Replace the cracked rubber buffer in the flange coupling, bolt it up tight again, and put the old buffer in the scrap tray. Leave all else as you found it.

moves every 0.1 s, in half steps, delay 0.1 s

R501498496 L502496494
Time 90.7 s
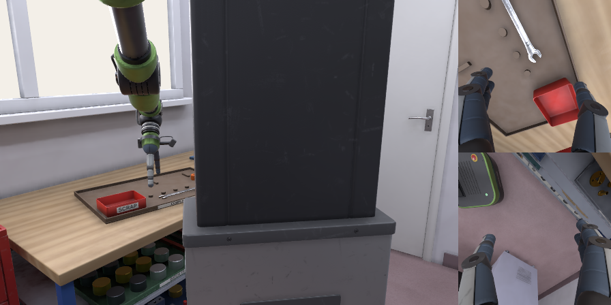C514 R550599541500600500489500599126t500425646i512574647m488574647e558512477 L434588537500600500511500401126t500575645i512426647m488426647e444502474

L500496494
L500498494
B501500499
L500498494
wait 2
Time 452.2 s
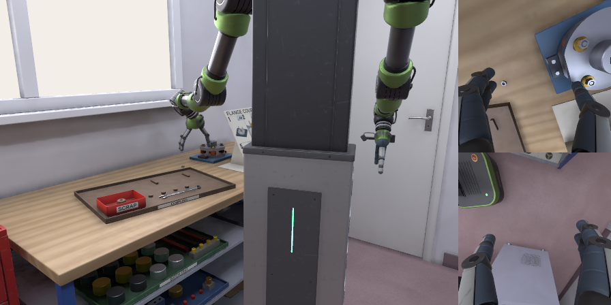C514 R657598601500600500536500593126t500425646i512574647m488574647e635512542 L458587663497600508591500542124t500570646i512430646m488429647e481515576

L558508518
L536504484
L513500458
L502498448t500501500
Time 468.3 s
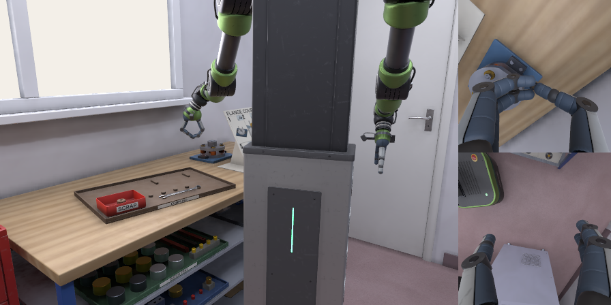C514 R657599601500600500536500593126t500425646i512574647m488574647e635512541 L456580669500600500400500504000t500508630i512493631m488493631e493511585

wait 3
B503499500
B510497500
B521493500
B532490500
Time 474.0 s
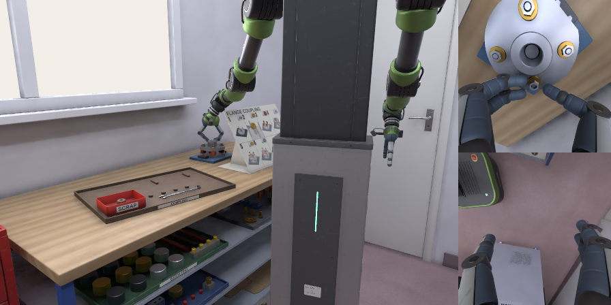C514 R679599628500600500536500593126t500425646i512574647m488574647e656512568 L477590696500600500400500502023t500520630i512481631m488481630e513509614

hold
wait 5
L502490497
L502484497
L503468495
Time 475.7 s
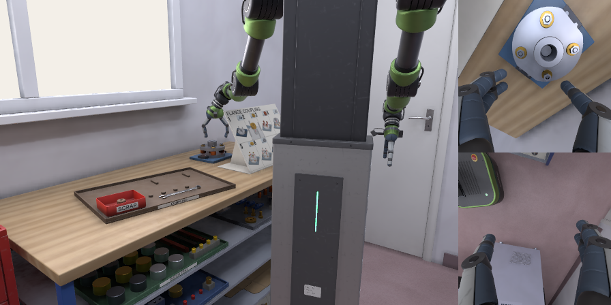C514 R679599628500600500536500593126t500425646i512574647m488574647e656512568 L485581695504600500400504502100t500560646i512442647m488442647e517513610

L548494494499500494500
L547492496499500494500
L547492496500500493500
L547494496500500493500
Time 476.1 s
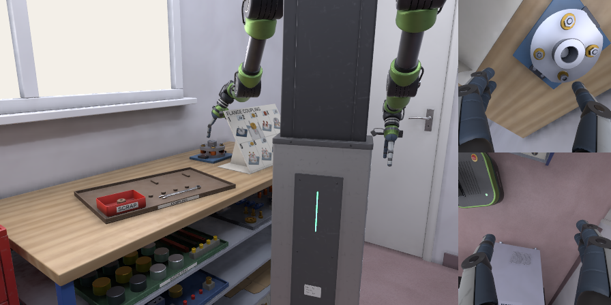C514 R679599628500600500536500593126t500425646i512574647m488574647e656512568 L494580695508600500400508502126t500572645i512429646m488429646e520515609

L547494496500500493500
L544498496
L537502496501500496500
L528512495
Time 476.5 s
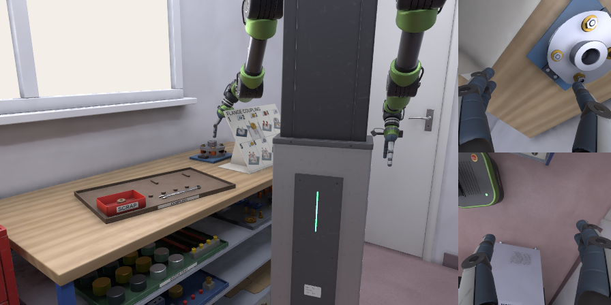C514 R679599628500600500536500593126t500425646i512574647m488574647e656512568 L502580695511599500401511502126t500572645i512429646m488429646e522515608

L518518495500500497500
L508518496
L502514497
hold
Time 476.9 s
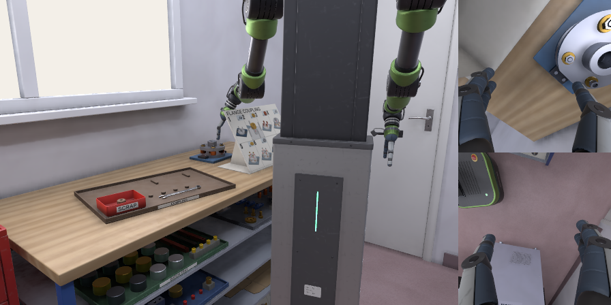C514 R679599628500600500536500593126t500425646i512574647m488574647e656512568 L504583695512599499401512502126t500572645i512429646m488429646e523515609

hold
hold
hold
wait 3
L489500480
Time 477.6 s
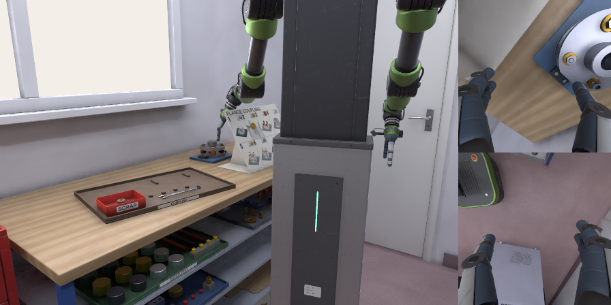C514 R679599628500600500536500593126t500425646i512574647m488574647e656512568 L504583695512599499401512502126t500572645i512429646m488429646e523515609

L473502469
L440506471
L421508487
L439508507
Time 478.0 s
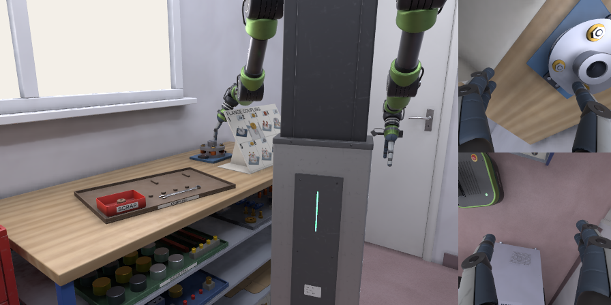C514 R679599628500600500536500593126t500425646i512574647m488574647e656512568 L496585691512599500401512502125t500571645i512429646m488429646e520518606

L476508520
L508502535
L520498541
L542490534
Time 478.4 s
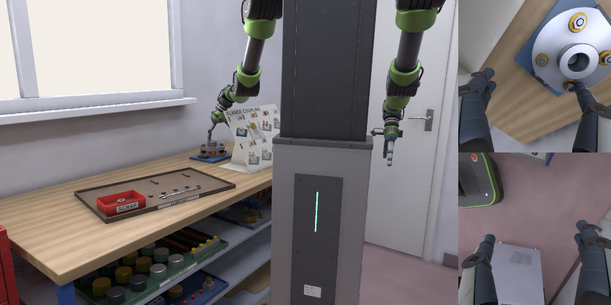C514 R678598628500600500536500593126t500425646i512574647m488574647e656512568 L493586696512599499401512501126t500576643i512429646m488429646e518512612

L560488515t500495502
L555488473t500494503
L527490441
L472496442t500499500
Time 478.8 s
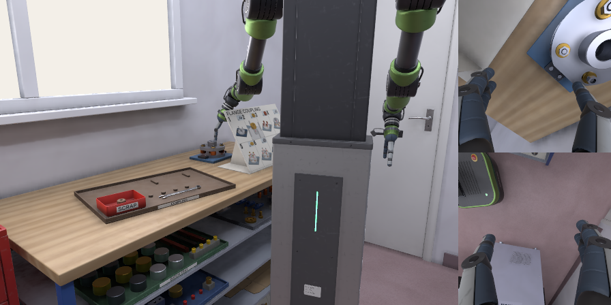C514 R679599628500600500536500593126t500425646i512574647m488574647e656512568 L501584694512599500401512502125t500571646i512429646m488429646e522515609

L432504468
L441508501
L475508522t500502499
L508504537t500502500
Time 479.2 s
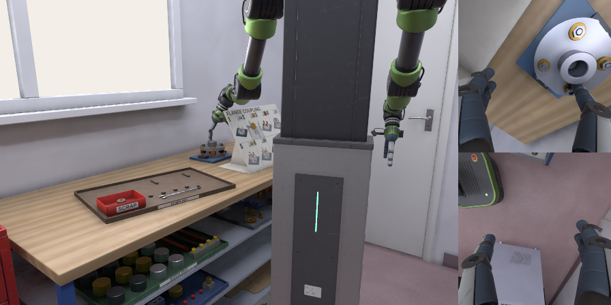C514 R678598627500600500536500593126t500425646i512574647m488574647e656512568 L492586693512599499401512502126t500573645i512429646m488429646e518515608

L522496542
L542490534
L560488512t500494502
L551488472t500492503
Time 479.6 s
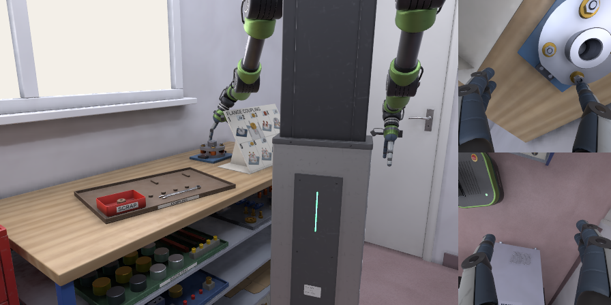C514 R679599628500600500536500593126t500425646i512574647m488574647e656512568 L497585699512599499401512502126t500575644i512429646m488429646e520510614

L524490441
L469496442t500499500
L432504468
L441508501
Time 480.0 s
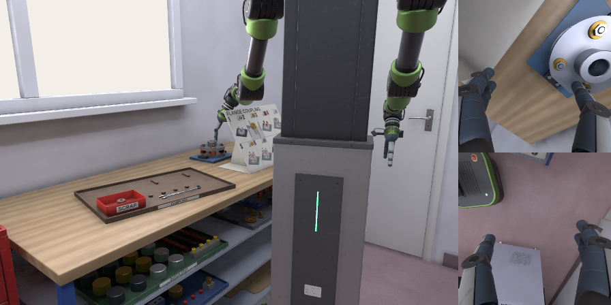C514 R679599627500600500536500593126t500425646i512574647m488574647e656512568 L496585691512599500401512502124t500570646i512429646m488429646e520518605

L475510522
L507504536t500501500
L522496542
L544490535
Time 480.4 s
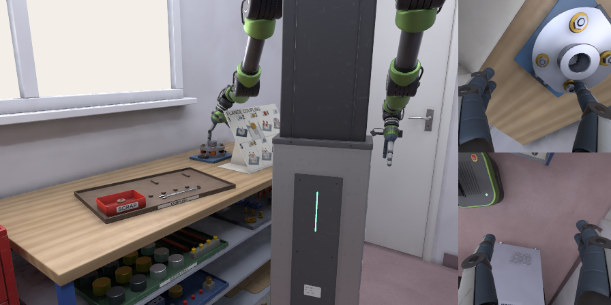C514 R678598628500600500536500593126t500425646i512574647m488574647e656512568 L493586696512599499401512501126t500577643i512429646m488429646e518512612

L561488513
L553488473t500493503
L524490441
L469496442t500499500
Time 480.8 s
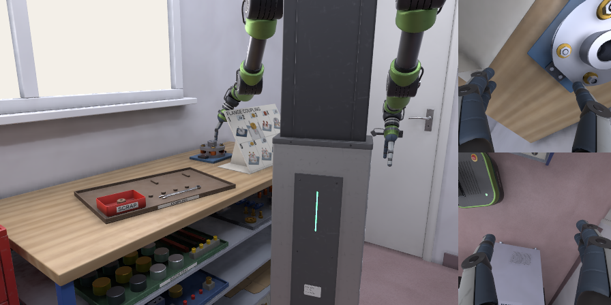C514 R679599628500600500536500593126t500425646i512574647m488574647e656512568 L501585695512599499401512502125t500571646i512429646m488429646e522515609

L432504468
L440508499
L475510522
L507504536t500501500
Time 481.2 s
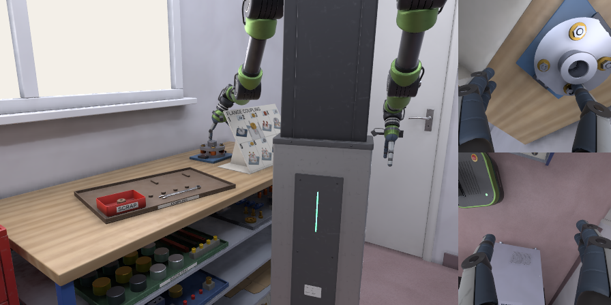C514 R678598627500600500536500593126t500425646i512574647m488574647e656512568 L492586693512599499401512502126t500573645i512429646m488429646e518515608

L522496542t500501500
L544490535
L561488513t500494502
L553488473t500493503
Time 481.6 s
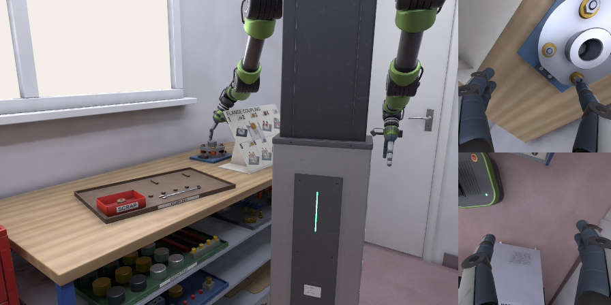C514 R679599628500600500536500593126t500425646i512574647m488574647e656512568 L497586699512599499401512502126t500575644i512429646m488429646e520510614

L524490441
L469496442t500499500
L432506468
L440508499
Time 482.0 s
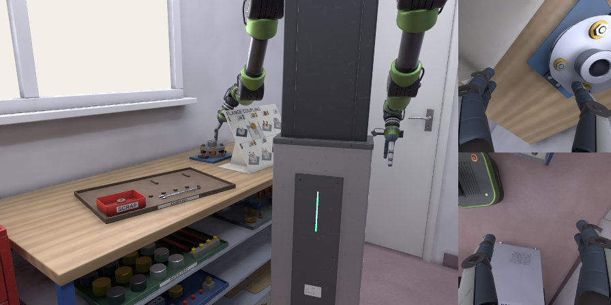C514 R679599627500600500536500593126t500425646i512574647m488574647e656512568 L497585691512599500401512502124t500570646i512429646m488429646e520518605

L474510521t500502499
L507504536t500502500
L522498542
L544490535
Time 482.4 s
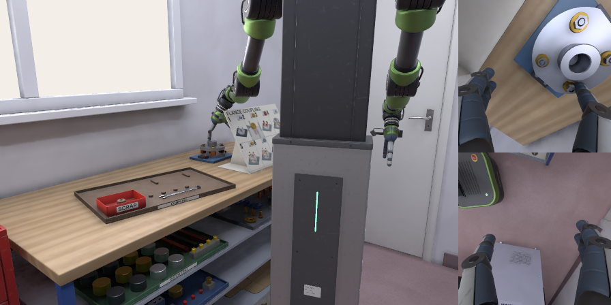C514 R678598628500600500536500593126t500425646i512574647m488574647e656512568 L493587696512599499401512501126t500577643i512429646m488429646e518512612

L560488515t500494502
L553488473t500492503
L525490439
L469496442t500499500
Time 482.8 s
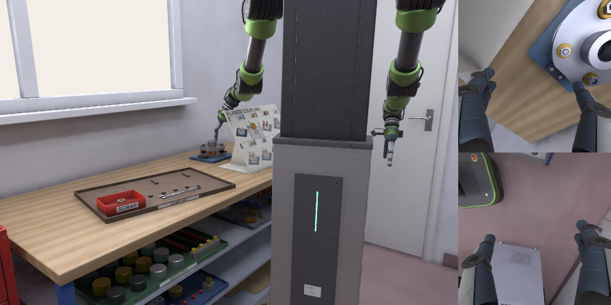C514 R679599628500600500536500593126t500425646i512574647m488574647e656512568 L501585695512599499401512502125t500571646i512429646m488429646e522515609

L432504468
L440508502
L474508521
L507504536t500502500
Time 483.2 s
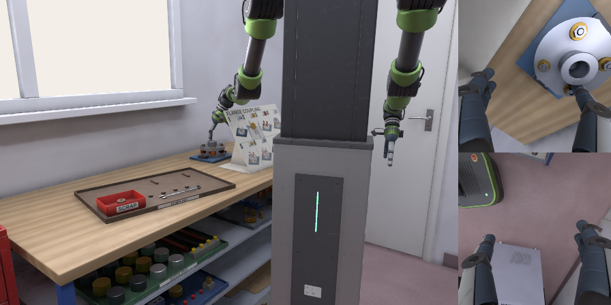C514 R679598627500600500536500593126t500425646i512574647m488574647e656512568 L492586693512599499401512502125t500572645i512429646m488429646e518515608

L522498542
L544490535
L561488513t500494502
L553488473t500492503
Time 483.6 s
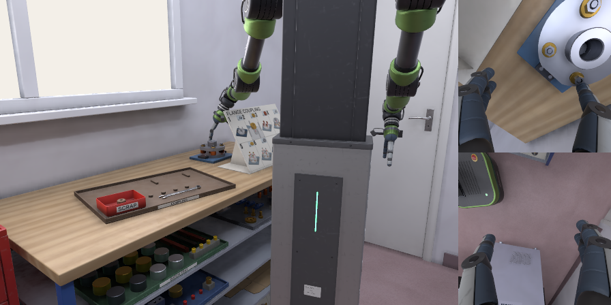C514 R679599628500600499536500593126t500425646i512574647m488574647e656512568 L499586699512599499401512502126t500573645i512429646m488429646e520509614

L525490439
L469496442t500499500
L432504468
L438508501
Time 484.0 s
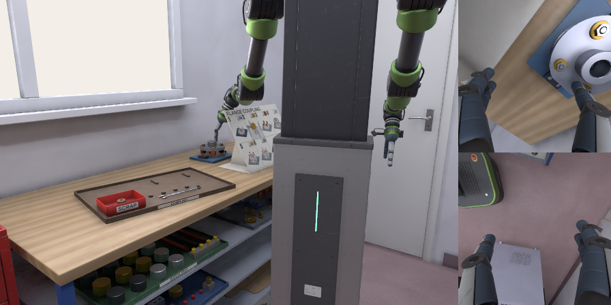C514 R679599627500600500536500593126t500425646i512574647m488574647e656512568 L497585691512599500401512502123t500569646i512429646m488429646e520518606

L474508521t500503499
L507504536
L522498542t500501500
L544490535
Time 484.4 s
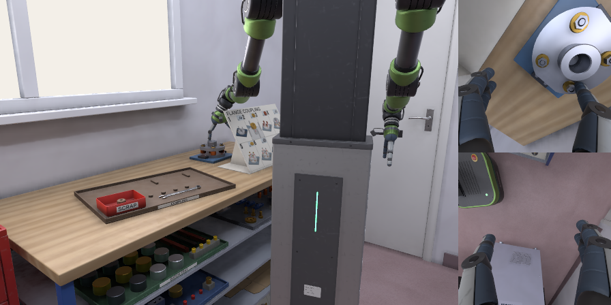C514 R678598628500600500536500593126t500425646i512574647m488574647e656512568 L493587696512599499401512501126t500577643i512429646m488429646e518511612

L562488516t500494502
L563484490t500492503
L547482472
L525482471t500499501
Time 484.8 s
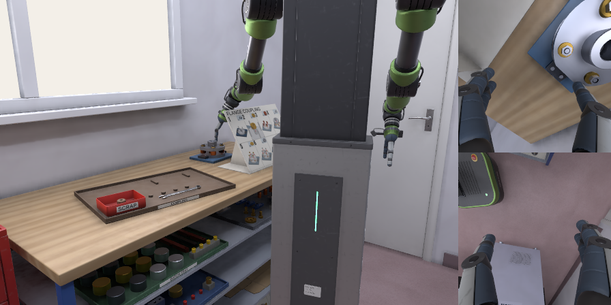C514 R679599628500600500536500593126t500425646i512574647m488574647e656512568 L502585697512599499401512502125t500571646i512429646m488429646e522513611

L512490479t500501500
hold
hold
hold
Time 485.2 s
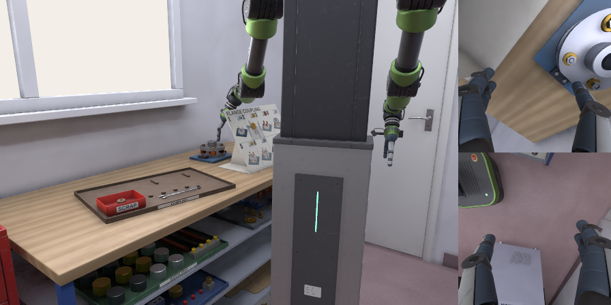C514 R679599628500600500536500593126t500425646i512574647m488574647e656512568 L504584695512599499401512502125t500572646i512429646m488429646e523515609

hold
hold
hold
hold
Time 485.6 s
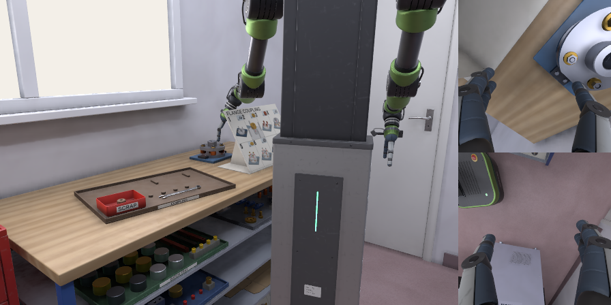C514 R679599628500600500536500593126t500425646i512574647m488574647e656512568 L504584695512599499401512502125t500572646i512429646m488429646e523515609

hold
hold
hold
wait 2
L490500479
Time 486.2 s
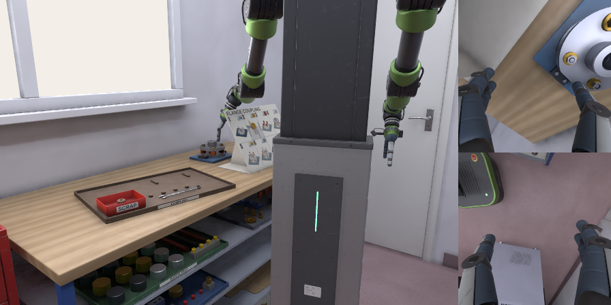C514 R679599628500600500536500593126t500425646i512574647m488574647e656512568 L504584695512599499401512502125t500572646i512429646m488429646e523515609

L475504466
L444510468
L421510487
L438510508
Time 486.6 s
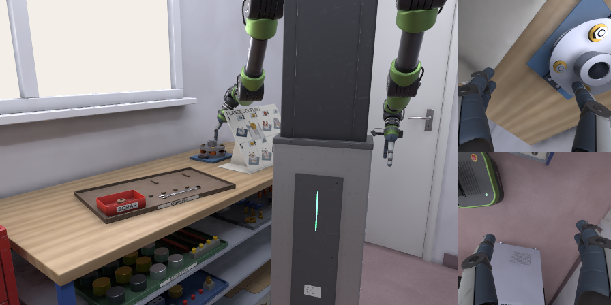C514 R679599627500600500536500593126t500425646i512574647m488574647e656512568 L497585691512599500401512502124t500570646i512429646m488429646e520518606

L474508521
L508502535
L523496540
L544490535
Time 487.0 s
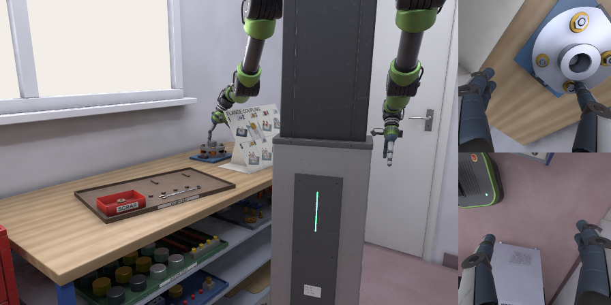C514 R678598628500600500536500593126t500425646i512574647m488574647e656512568 L493587696512599499401512501126t500577643i512429646m488429646e518511612

L560488515t500494502
L553488473t500492503
L524490441
L470496442t500499500
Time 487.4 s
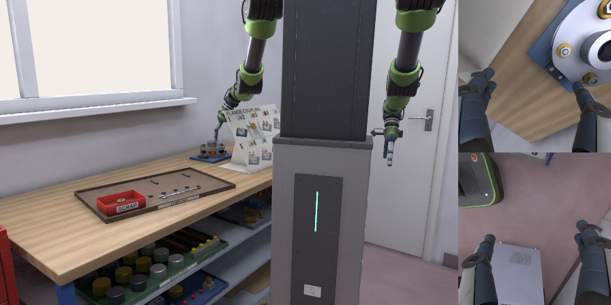C514 R679599628500600499536501593126t500425646i512574647m488574647e656512568 L501585695512599499401512502124t500571646i512429646m488429646e522515609

L432504468t500501500
L441508501
L475508522
L507504536
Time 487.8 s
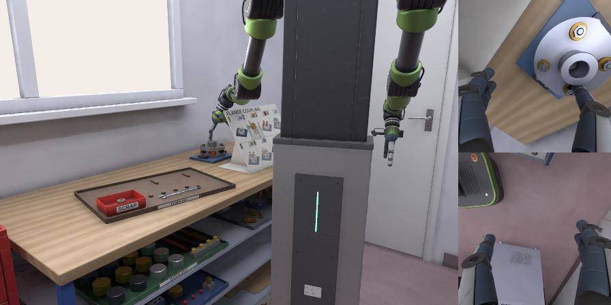C514 R679598627500600500536500593126t500425646i512574647m488574647e656512568 L492586693512599499401512502126t500572646i512429646m488429646e518515608

L522498542
L544492535
L560488515t500494502
L553488473t500493502
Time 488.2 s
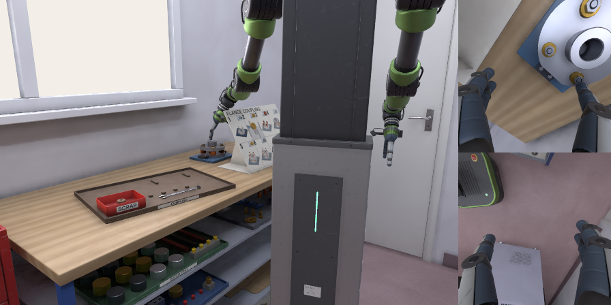C514 R679599628500600500536500593126t500425646i512574647m488574647e656512568 L497586699512599499401512502126t500574645i512429646m488429646e520509614

L524488441
L469494442t500499500
L432502468t500501500
L441508501
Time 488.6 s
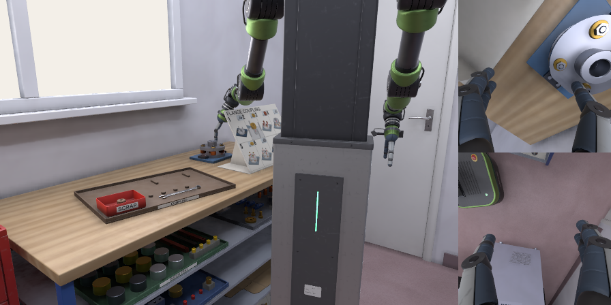C514 R679598627500600500536500593126t500425646i512574647m488574647e656512568 L495585691512599500401512502125t500571646i512429646m488429646e520518606

L475510522t500502500
L507504536
L522498542
L545490534t500497501
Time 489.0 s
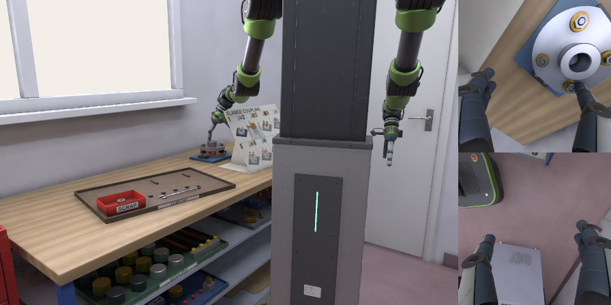C514 R678598628500600500536500593126t500425646i512574647m488574647e656512568 L493587696512599499401512501126t500577644i512429646m488429646e518511612

L561488513t500494502
L551488472t500493502
L522488440
L468496444t500499500
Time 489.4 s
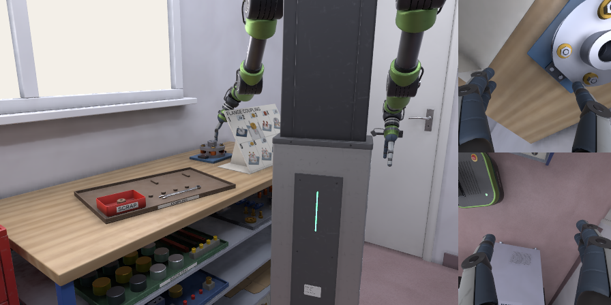C514 R679599628500600500536500593126t500425646i512574647m488574647e656512568 L501585695512599499401512502124t500571646i512429646m488429646e522515609

L432504468t500501500
L440508502
L475508522
L508504537t500501500
